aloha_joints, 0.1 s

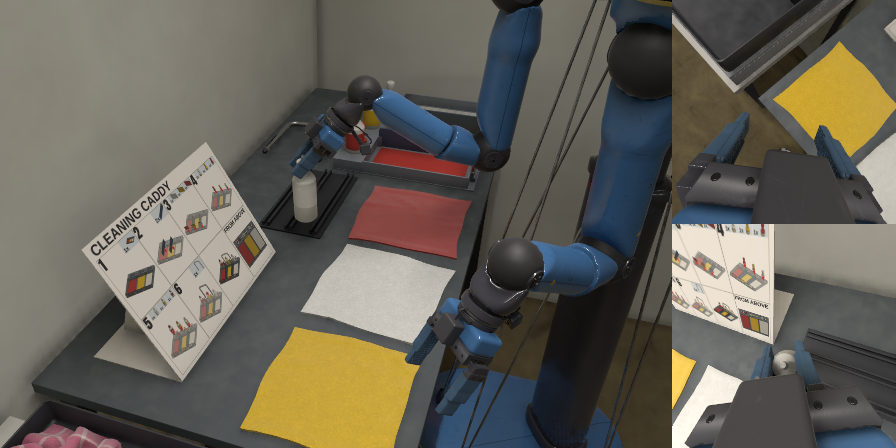R joints 10 -4 127 6 -81 -7, 522 -268 1016, 67 -1 -74, -2 -100 0, 30. L joints 30 -11 132 11 -92 -18, 417 360 979, 50 7 -86, 14 -99 0, 94. Torso joints 740. Base. Camera 689 977 1708, -17 -81 -56, -98 20 0
[0.517, -0.191, 2.299, 0.185, -1.611, -0.318, 1.00, 0.168, -0.073, 2.223, 0.101, -1.422, -0.120, 0.32, 0.740, 0.000, 0.000, 0.000]

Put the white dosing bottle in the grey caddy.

[0.517, -0.191, 2.299, 0.185, -1.611, -0.318, 1.00, 0.289, -0.119, 2.272, 0.153, -1.433, -0.184, 0.00, 0.740, 0.000, 0.000, 0.000]
